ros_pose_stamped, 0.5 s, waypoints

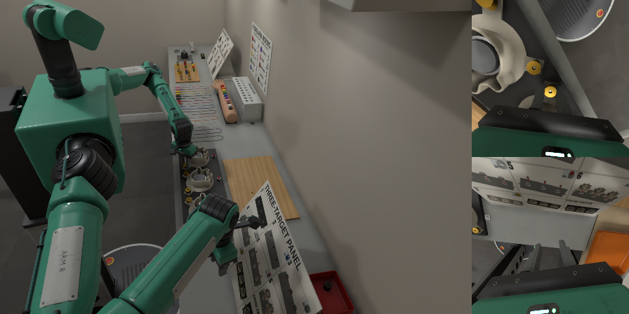R 339 -424 198, 0 0 -100, 15 -99 0, 36. L 377 215 19, 0 0 -100, -64 77 0, 22. Base. Camera 215 -825 900, 29 73 -62, 94 -34 3
right_pose: {position: {x: 0.3387, y: -0.4243, z: 0.1981}, orientation: {x: -0.997, y: -0.074, z: 0.001, w: 0.001}}
right_gripper: {position: 0.0363}
left_pose: {position: {x: 0.3766, y: 0.2148, z: 0.0190}, orientation: {x: -0.341, y: 0.940, z: 0.000, w: 0.001}}
left_gripper: {position: 0.0221}
base: {forward: 0.0000, left: 0.0000, turn_left: 0.000}

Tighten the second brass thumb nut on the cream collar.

right_pose: {position: {x: 0.3387, y: -0.4243, z: 0.1979}, orientation: {x: -0.997, y: -0.074, z: 0.001, w: 0.001}}
left_pose: {position: {x: 0.3775, y: 0.2143, z: 0.0183}, orientation: {x: 0.177, y: 0.984, z: 0.000, w: 0.000}}
left_gripper: {position: 0.0001}
